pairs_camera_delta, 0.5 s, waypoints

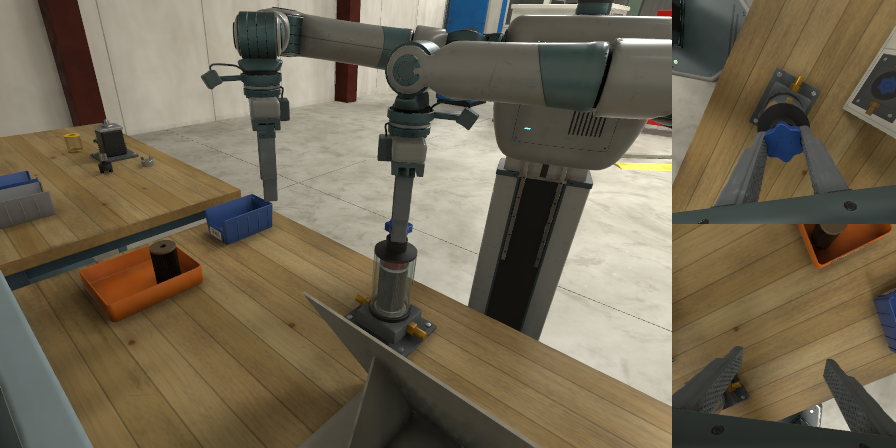R -132 -79 762, -2 89 46, -22 -45 86, 102. L 108 6 679, -2 89 46, -12 46 -88, 41. Base. Camera 536, 2 -89 -46

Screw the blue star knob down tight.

R: position x=+0 y=-1 z=+0 rotation rx=+0.0 ry=+0.1 rz=-0.1 | L: position x=+0 y=-1 z=+0 rotation rx=-0.2 ry=+7.6 rz=+3.8 grip=+16 | base forward=+0 left=+0 turn_left=+0.0
